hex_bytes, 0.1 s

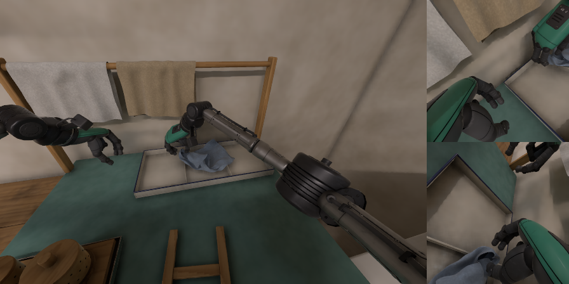R -127 365 492, 8 94 34, -100 7 3, 31, tips 15 24 125, 24 70 126, 7 69 125, -10 41 66, -21 39 60. L -320 314 389, 18 98 8, -3 9 -100, 29, tips 15 -25 124, 23 -69 126, 6 -69 125, -10 -40 66, -21 -39 60. Base. Head -6 26. Camera 421, 1 55 84, 100 -1 0

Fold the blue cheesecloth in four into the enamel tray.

7EA7CA7C17F280C864ADD80080080080080080080080080080080080080080080082D7E18177FD7FF7E9B06800800800800800800800800800800800800800800800800800800800800
